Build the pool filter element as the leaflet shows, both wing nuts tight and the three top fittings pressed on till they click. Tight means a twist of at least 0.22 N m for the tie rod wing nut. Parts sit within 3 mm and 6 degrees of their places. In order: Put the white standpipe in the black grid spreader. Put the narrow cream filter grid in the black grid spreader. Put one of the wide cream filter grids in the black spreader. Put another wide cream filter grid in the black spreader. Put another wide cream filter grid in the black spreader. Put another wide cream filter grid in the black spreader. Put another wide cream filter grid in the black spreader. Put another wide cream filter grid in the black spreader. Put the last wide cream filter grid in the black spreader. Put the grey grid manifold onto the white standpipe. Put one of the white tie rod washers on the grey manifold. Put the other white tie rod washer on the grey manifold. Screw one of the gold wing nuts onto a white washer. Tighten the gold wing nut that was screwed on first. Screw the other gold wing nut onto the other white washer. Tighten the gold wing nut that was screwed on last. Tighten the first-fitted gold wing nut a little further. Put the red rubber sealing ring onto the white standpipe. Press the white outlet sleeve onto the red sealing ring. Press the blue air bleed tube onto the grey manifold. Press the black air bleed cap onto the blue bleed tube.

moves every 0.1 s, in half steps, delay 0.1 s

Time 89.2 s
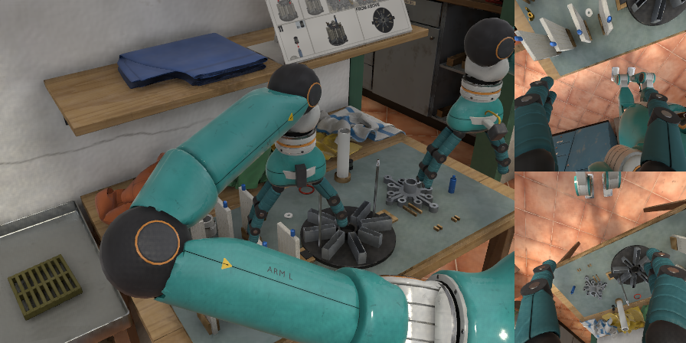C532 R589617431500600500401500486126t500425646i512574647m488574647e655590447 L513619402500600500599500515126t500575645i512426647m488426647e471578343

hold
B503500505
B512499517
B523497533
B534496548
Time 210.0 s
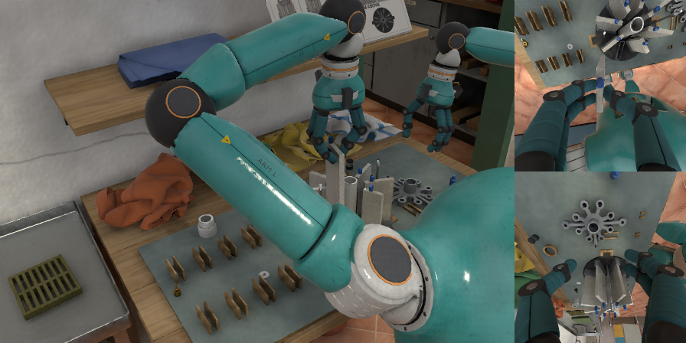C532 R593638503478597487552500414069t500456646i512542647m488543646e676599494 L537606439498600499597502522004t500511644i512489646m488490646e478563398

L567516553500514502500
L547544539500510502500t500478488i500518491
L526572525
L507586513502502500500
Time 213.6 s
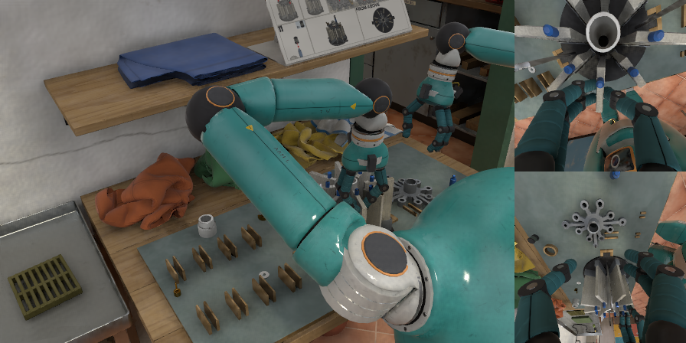C532 R593638503478597487552500414069t500456646i512542647m488543646e676599494 L548646450497600500599503514004t500511644i512490646m488490646e483577419

L500506500
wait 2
Lt500484493i500514494m500514494
Lt500494498i500505498m500505498
Lt500501500i500499500m500499500
Lt500502500i500498500m500498500
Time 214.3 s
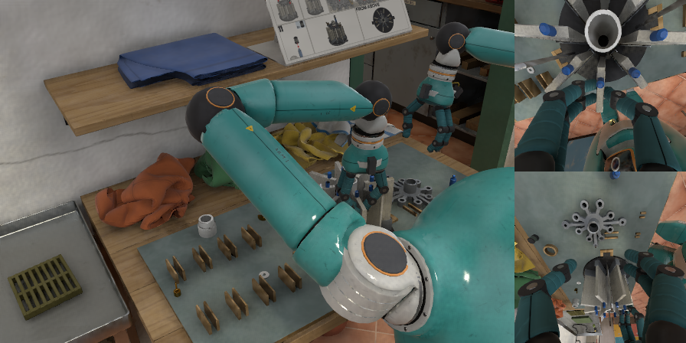C532 R593638503478597487552500414069t500456646i512542647m488543646e676599494 L548646450497600500599503514005t500512645i512489646m488489646e483577419

Lt500503500i500497500m500497500
Lt500503500i500497500m500497500
hold
Lt500502500m500497500
Lt500502500i500498500
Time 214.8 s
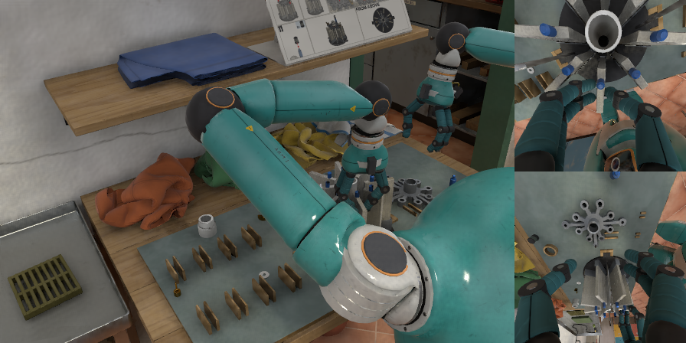C532 R593638503478597487552500414069t500456646i512542647m488543646e676599494 L548646450497600500599503514013t500515645i512485646m488486646e483577419

hold
Lm500499500
Lt500501500
hold
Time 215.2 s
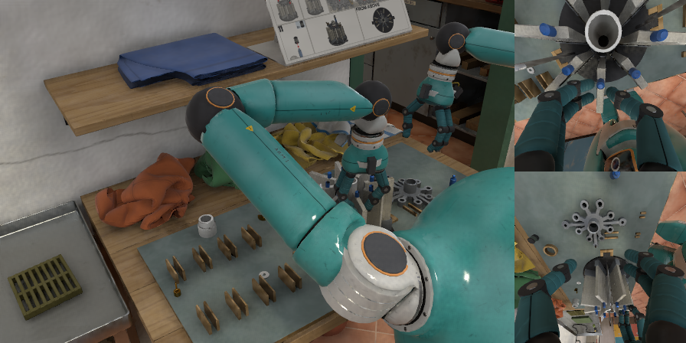C532 R593638503478597487552500414069t500456646i512542647m488543646e676599494 L548646450497600500599503514017t500518645i512484646m488483646e483577419

L500498500
L500480500
L500458500e506476489
L500436500e508466482
L498422498500498500500e507464478
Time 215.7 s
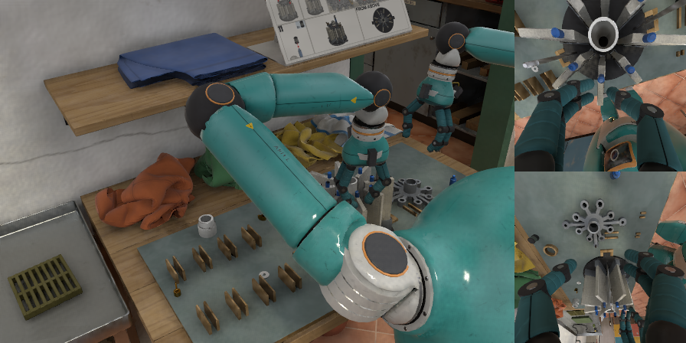C532 R593638503478597487552500414069t500456646i512542647m488543646e676599494 L548638450496600500599503514017t500518645i512483646m488483646e483573417

L487434495500486498500
L472454492499472496500
L464478487499464496500
L464490487501462496500
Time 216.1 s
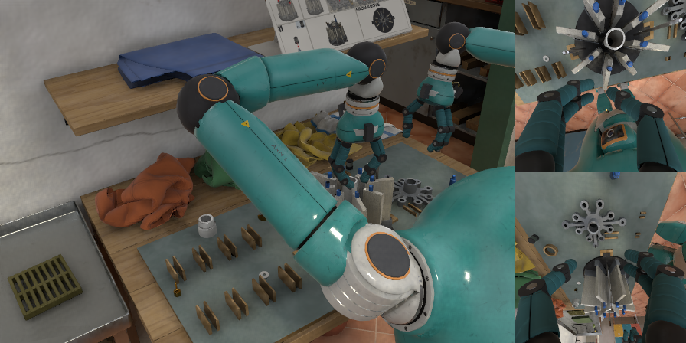C532 R593638503478597487552500414069t500456646i512542647m488543646e676599494 L544628449499600500596502528017t500518645i512483646m488483646e482569411

L465496489501462496500
L465498489501462496500
L464498487501464494500
L464498487501464494500e476500456
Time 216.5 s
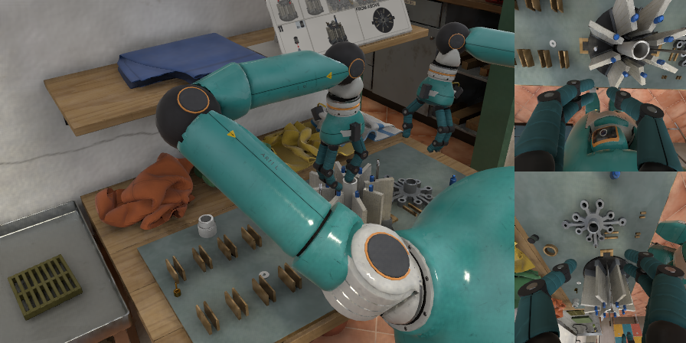C532 R593638503478597487552500414069t500456646i512542647m488543646e676599494 L536627446502600501584498554017t500518645i512483646m488483646e475569403

L465498489501462496500
L465498489501462496500
L465500489499464494500
L465502491499464494500
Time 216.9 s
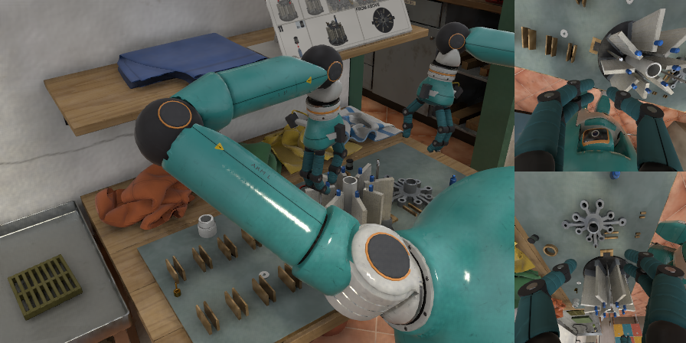C532 R593638503478597487552500414069t500456646i512542647m488543646e676599494 L529626444506600503566494575017t500518645i512483646m488483646e470570394

L465502491499464496500
L465502491499464496500
L466504493499462494500
L466506495499464494500e487508462
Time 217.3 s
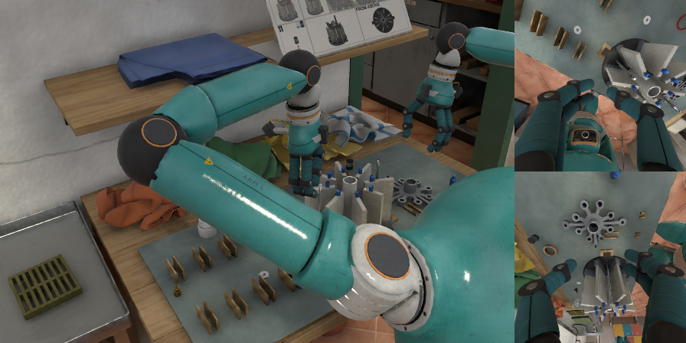C532 R593638503478597487552500414069t500456646i512542647m488543646e676599494 L521627442509599504542492590017t500518645i512483646m488483646e466572386

L466506495499464494500e490506463
L467506497498464492500
L467506497498462492500
L465510498498462492500
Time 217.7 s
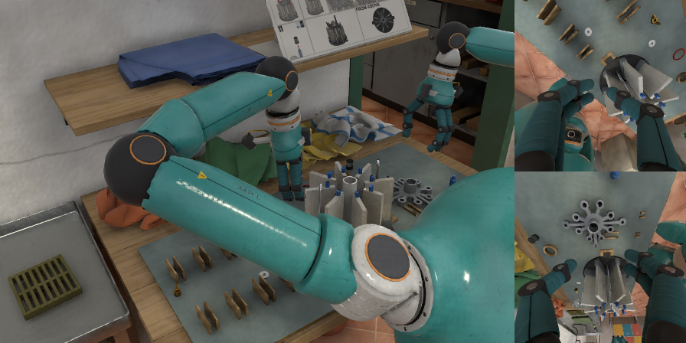C532 R593638503478597487552500414069t500456646i512542647m488543646e676599494 L514628441514599506516492598017t500518645i512483646m488483646e463575378

L465510498498464492500
L467512499496464493500
L467512499496464493500
L467512499498464492500
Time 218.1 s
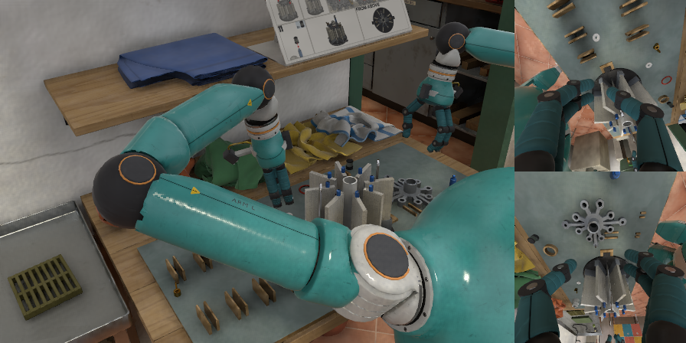C532 R593638503478597487552500414069t500456646i512542647m488543646e676599494 L507631441517598508487494599017t500518645i512483646m488483646e461578371

L467510499498464492500
L467512499496464493500
L469512501496468493500
L475510499499474494500e500502480
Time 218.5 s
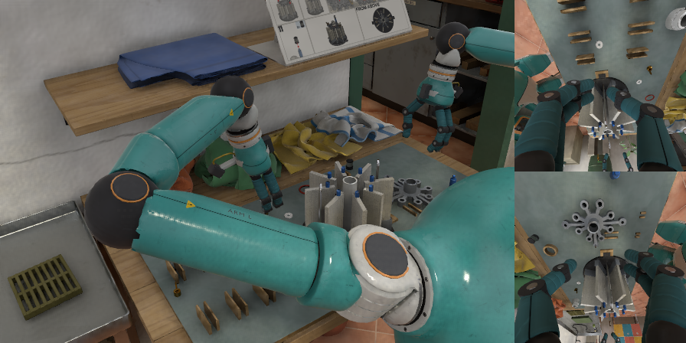C532 R593638503478597487552500414069t500456646i512542647m488543646e676599494 L499634441521597512459498591017t500518645i512483646m488483646e459582365

L482506500499480496500
L487504499500486498500
hold
L498500500500498500500
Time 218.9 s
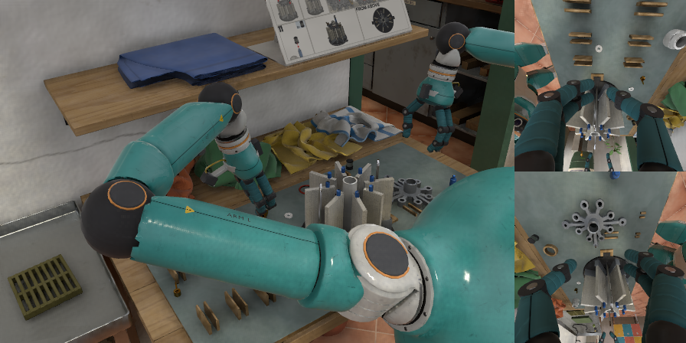C532 R593638503478597487552500414069t500456646i512542647m488543646e676599494 L496635441522597513449500586017t500518645i512483646m488483646e459582362

hold
hold
hold
R498512502503500497500t500505500i500495500m500495500
R497526505505500493500
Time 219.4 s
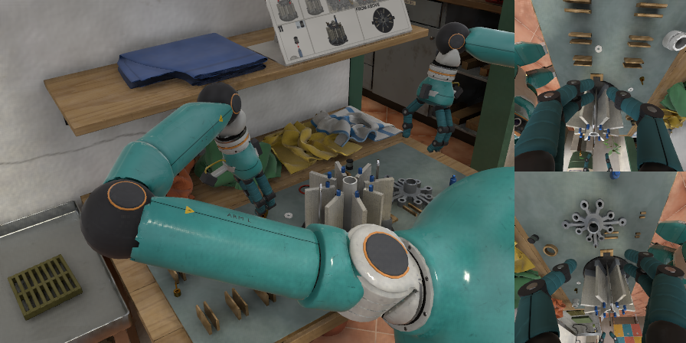C532 R593639503479597488552500414068t500457646i512542647m488542646e676600494 L496634441522597514449499586017t500518645i512483646m488483646e459582362

R495540505507500486500t500505500i500495500m500495500
R493550508510500481500t500505500i500495500m500495500
R494556510512500481500t500502500i500498500m500499500
R494558510511500483500t500509498i500493499m500493499
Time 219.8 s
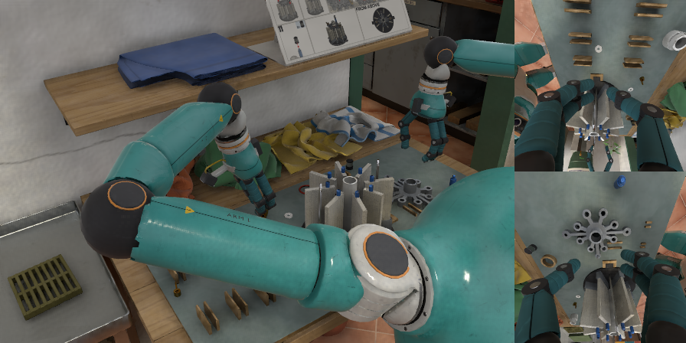C532 R592649505490599494552500414056t500463646i512536647m488537646e670604499 L496634441522597514449499586017t500518645i512483646m488483646e459582362

R495556507509500486500t500503500i500498500m500498500
R495556507508500488500t500509498i500493499m500493499
R497556505507500492500t500497501i500501501m500500501
R498556502e495516503
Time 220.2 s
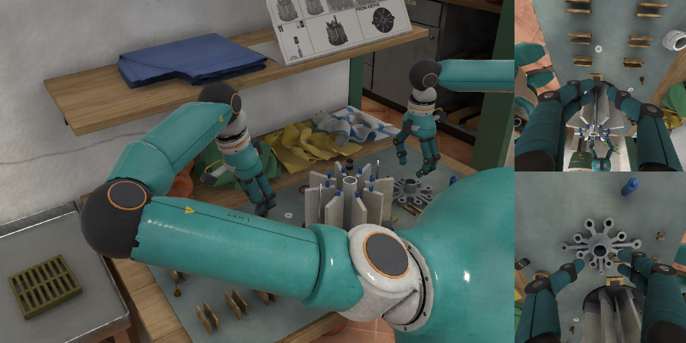C532 R591660506499600499552500414045t500470644i512531646m488532646e666607501 L496634441522597514449499586017t500518645i512483646m488483646e459582362

R500550502t500495501i500503500e500512500
R500542502500500500500m500501500 Le500502500
R502534500 L500502500
R502524498
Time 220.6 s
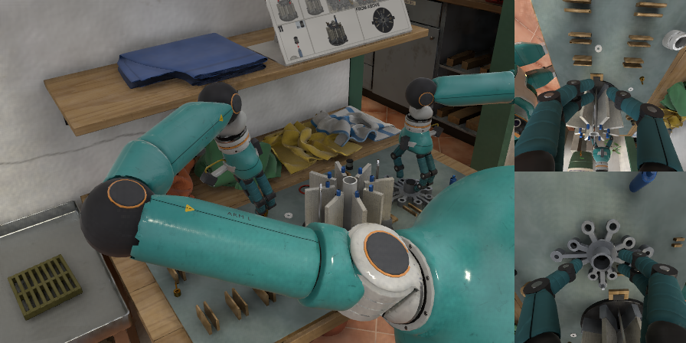C532 R591671507500600500552500414051t500465645i512534646m488534647e666611502 L496635441522597513449500586017t500518645i512483646m488483646e459581362

R500508500
hold
hold
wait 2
Rt500505500i500495500m500495500
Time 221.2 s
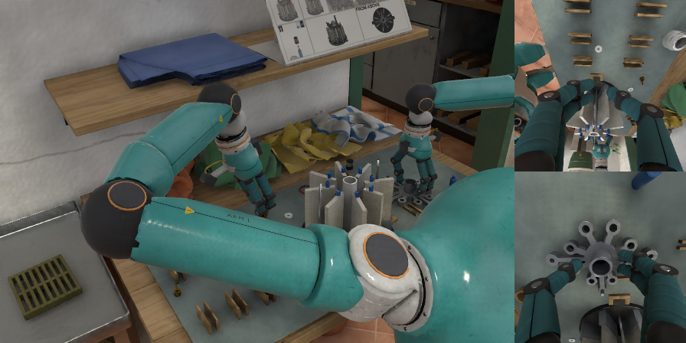C532 R591673506500600500552500414052t500465645i512534646m488534647e666613502 L496635441522597514449499586017t500518645i512483646m488483646e459582362

hold
Rt500505500m500495500
Rt500505500i500495500m500495500
Rt500505500i500495500m500495500
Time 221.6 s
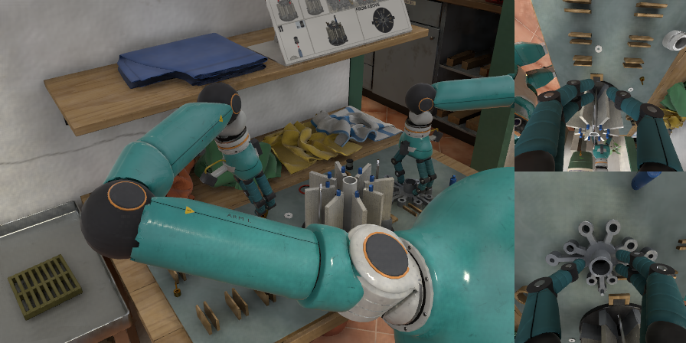C532 R591673506500600500552500414042t500470646i512530646m488529647e666613502 L496635441522597514449500586017t500518645i512483646m488483646e459582362

Rt500505500i500495500m500495500
Rt500505500i500495500m500495500
Rt500505500i500495500m500495500
Rt500505500i500496500m500495500
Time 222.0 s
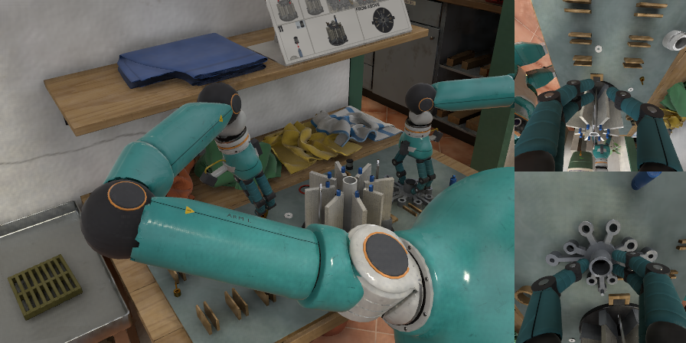C532 R591673506500600500552500414030t500476646i512524646m488523647e666613502 L496635441522597514449500586017t500518645i512483646m488483646e459582362

Rt500502500i500496500m500495500
Rt500499500i500495500m500499500
Rt500506498i500497499m500496499
Rt500517494i500489496m500488496
Rt500521492i500486495m500485495
